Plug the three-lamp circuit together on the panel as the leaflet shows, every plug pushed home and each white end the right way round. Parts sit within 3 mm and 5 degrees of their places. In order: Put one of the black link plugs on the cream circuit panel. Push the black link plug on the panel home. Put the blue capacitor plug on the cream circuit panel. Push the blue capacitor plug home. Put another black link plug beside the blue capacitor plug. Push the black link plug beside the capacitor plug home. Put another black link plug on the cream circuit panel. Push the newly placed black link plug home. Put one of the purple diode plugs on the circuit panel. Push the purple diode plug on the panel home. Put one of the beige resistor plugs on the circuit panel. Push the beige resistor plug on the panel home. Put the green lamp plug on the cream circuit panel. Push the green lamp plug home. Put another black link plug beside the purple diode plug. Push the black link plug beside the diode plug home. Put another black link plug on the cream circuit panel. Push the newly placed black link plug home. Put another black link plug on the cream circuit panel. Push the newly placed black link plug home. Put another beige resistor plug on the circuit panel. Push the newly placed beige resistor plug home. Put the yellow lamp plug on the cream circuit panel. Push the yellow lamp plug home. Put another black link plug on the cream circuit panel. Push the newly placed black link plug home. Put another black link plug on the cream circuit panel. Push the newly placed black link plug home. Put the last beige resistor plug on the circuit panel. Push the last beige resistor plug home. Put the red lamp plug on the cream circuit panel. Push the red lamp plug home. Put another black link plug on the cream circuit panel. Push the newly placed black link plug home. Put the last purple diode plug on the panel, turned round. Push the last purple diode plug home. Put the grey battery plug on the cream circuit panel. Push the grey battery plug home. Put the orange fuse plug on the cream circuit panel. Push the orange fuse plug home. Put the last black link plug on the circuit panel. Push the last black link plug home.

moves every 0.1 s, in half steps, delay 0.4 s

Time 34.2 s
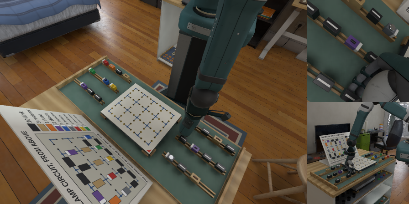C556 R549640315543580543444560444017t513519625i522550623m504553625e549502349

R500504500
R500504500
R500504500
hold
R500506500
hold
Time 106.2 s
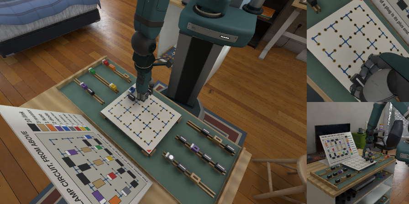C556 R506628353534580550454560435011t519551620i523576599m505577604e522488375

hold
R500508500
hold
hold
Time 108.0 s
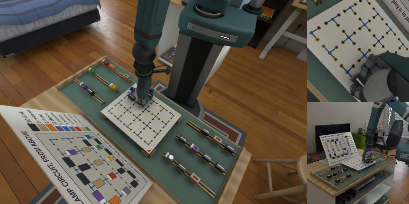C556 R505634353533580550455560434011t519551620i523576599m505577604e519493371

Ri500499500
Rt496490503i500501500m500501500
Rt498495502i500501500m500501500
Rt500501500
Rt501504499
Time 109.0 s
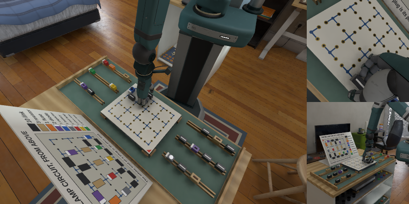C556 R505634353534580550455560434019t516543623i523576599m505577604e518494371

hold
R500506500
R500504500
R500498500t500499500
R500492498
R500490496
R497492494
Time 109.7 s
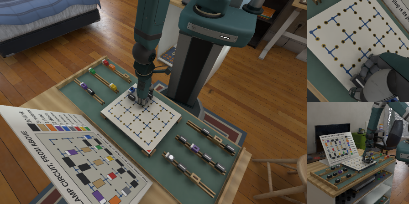C556 R505634353534580550455560434016t516546623i523576599m505577604e519493371

R492500487
R490506481
R490508483
R490508487
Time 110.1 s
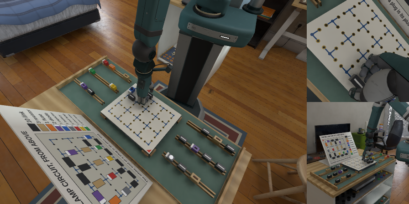C556 R505631353533580550455560434017t516545623i523576599m505577604e520491373

hold
R498510498
R500514500
R500518500
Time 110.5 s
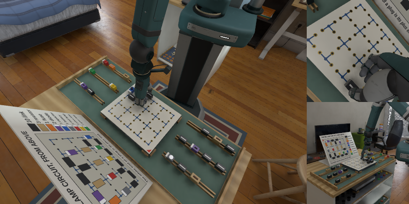C556 R503630349534580550456561434017t516545623i523576599m505577604e520492372

R500520500
R500520500t500501499
R500520500t501502499
R500522500t501503499
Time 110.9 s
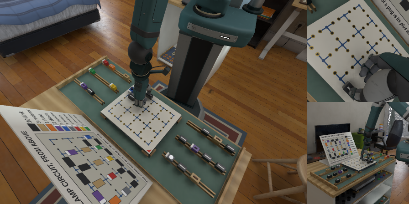C556 R503631349534580550455560434017t516545623i523576599m505577604e519493371

R500522500t502505498
R500524502t503504499
hold
R502518504
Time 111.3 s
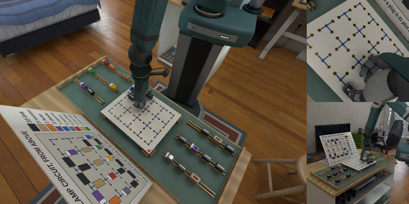C556 R502633348534580550455560434020t515541623i523576599m505577604e519494370

hold
R502518504
Rt501503499
hold
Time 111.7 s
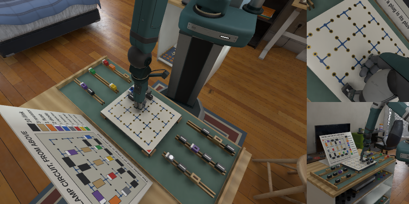C556 R502634348534580550455560434021t516540624i523576599m505577604e518495370

Rt500503499
hold
R503514506t499504499
R503508506t499502499
R502500504
R502490502t499501500
R500482500
R500480500
R498484500t501500500
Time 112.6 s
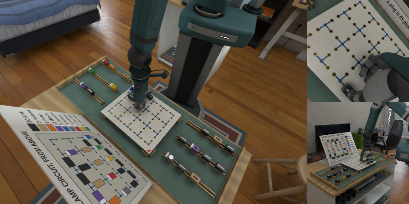C556 R502634348534580550456560434020t516542623i523576599m505577604e518495370

R492490501
R484496504
R474500505
R465504508
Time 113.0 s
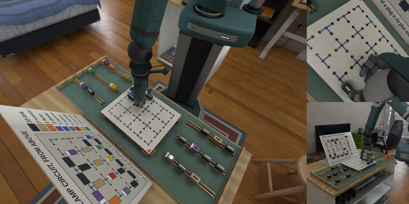C556 R502629349533580550455560434019t515542623i523576599m505577604e521490373

R455506512
R447508515
R439506516
R434504516
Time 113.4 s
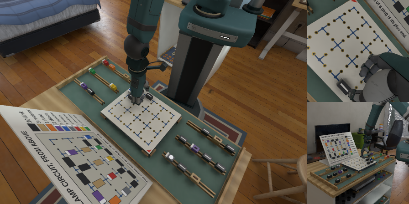C556 R498626349534580550455560434019t516542623i523576599m505577604e519490375

R432506517
R432508517
R428508517
R428508519
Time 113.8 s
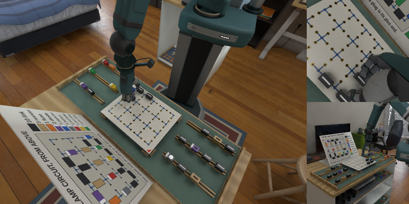C556 R486625353534580550455560434019t516542623i523576599m505577604e513493378

R428508521
R428508521
R428508519
R430508517
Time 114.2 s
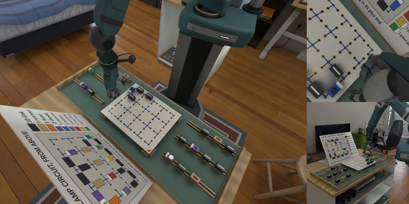C556 R470625356534580550456561434019t516542623i523576599m505577604e506498382

R430508517
R430508519
R432510519
R434510516
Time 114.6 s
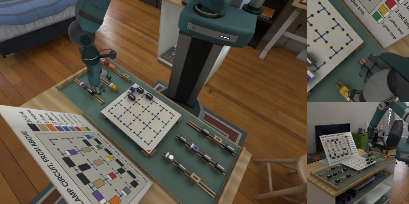C556 R454625361534579550456561434019t516542623i523576599m505577604e499504385

R441510513
R449510514
R459512509
R468518506
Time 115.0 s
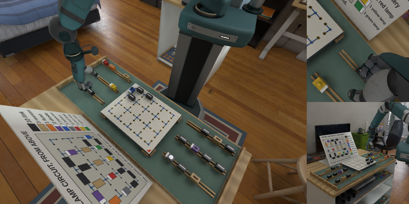C556 R439625365534579550456561434019t516542623i523576599m505577604e492513388

R480526504
R488530503
R494532501
R498536500
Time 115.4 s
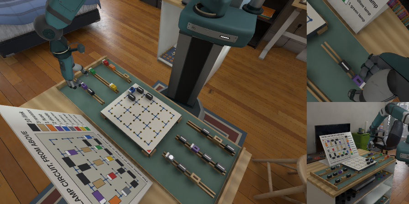C556 R428626367534580550456561434019t516542623i523576599m505577604e488521390

R500532500
R502526500
R502520500
R500514500
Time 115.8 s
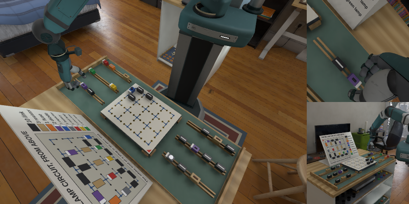C556 R426631368534580550456561434019t516542623i523576599m505577604e487526390

R500510500
hold
hold
R500510500500502500500
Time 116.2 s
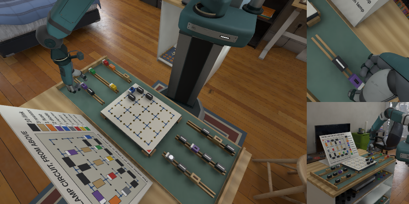C556 R426635368534580550455560434019t516542623i523576599m505577604e486528390

hold
R500514500500502500500
R502518498
R502522498
R500524500
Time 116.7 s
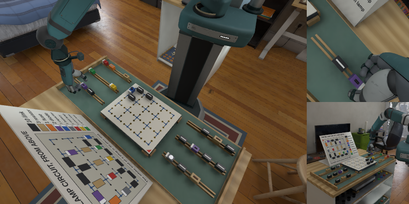C556 R426635368534580550455560434019t516542623i523576599m505577604e486528390

R498522500
R500518500
R502514502
R504510503
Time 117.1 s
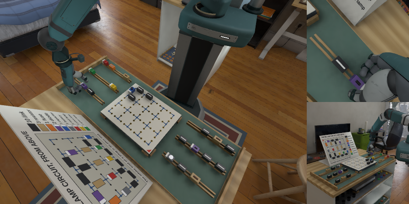C556 R426638368534580550455561435019t516542623i523576599m505577604e486530390

R502508504
R502508504
hold
hold
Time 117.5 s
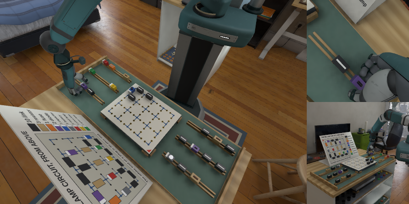C556 R426640368534580550454560435019t516542623i523576599m505577604e486531390

R500508500
hold
Rt501508498
Rt502510496
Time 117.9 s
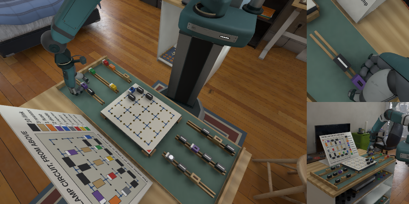C556 R426640368534580550454560435020t516542623i523576599m505577604e486530390

Rt502510496
Rt502510495
Rt502509495
Rt501509495
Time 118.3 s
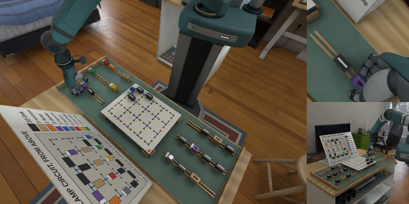C556 R426640368534580550454560435016t517546622i523576599m505577604e486530390

Rt501509495
Rt501509495m500498500
hold
Ri500498500
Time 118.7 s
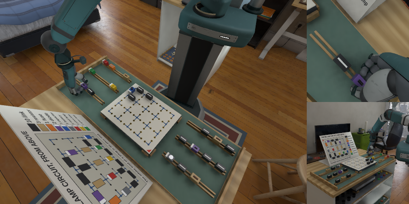C556 R426640368534580550454560435011t518551619i523577599m505579604e486530390

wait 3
R500506500
R500504500
R500500500
R500494500
R500490500
